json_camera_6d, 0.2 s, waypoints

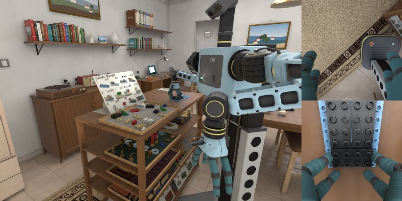R 213 -26 1507, 2 96 27, 76 16 -64, 54, tips 18 -34 131, 19 36 132, -19 29 131, -19 -29 131. L 181 225 518, 2 96 27, -20 -26 94, 112, tips 19 66 131, 19 -66 131, -19 -66 131, -19 66 131. Base. Camera 421, -2 -96 -27
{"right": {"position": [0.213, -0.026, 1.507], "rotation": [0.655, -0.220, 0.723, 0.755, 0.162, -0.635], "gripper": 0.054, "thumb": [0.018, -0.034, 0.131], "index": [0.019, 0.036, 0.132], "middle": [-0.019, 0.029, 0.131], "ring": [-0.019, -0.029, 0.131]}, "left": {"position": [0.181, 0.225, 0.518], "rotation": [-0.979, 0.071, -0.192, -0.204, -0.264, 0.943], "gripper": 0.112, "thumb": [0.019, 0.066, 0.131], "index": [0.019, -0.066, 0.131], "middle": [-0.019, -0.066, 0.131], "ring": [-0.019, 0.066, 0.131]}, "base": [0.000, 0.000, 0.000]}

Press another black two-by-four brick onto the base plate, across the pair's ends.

{"right": {"position": [0.212, -0.026, 1.508], "rotation": [0.655, -0.227, 0.721, 0.755, 0.166, -0.634], "gripper": 0.039, "thumb": [0.018, -0.030, 0.130], "index": [0.019, 0.029, 0.131], "middle": [-0.019, 0.029, 0.131], "ring": [-0.019, -0.029, 0.131]}, "left": {"position": [0.181, 0.225, 0.519], "rotation": [-0.979, 0.073, -0.191, -0.204, -0.265, 0.942], "gripper": 0.112, "thumb": [0.019, 0.066, 0.131], "index": [0.019, -0.066, 0.131], "middle": [-0.019, -0.066, 0.131], "ring": [-0.019, 0.066, 0.131]}, "base": [0.000, 0.000, 0.000]}
